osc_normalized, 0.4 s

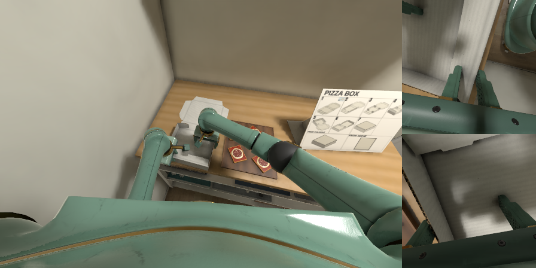R 443 -3 894, 1 2 -100, 20 98 2, 95. L 349 145 928, 19 -8 -98, -96 19 -20, 26. Base. Camera 94 3 1512, 55 3 -83, 5 -100 0

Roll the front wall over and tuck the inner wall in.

[0.000, 0.002, -0.003, 0.000, 0.000, 0.000, -0.72, 0.001, 0.004, 0.051, -0.051, -0.139, -0.004, 0.57, -0.001, 0.000, 0.000]
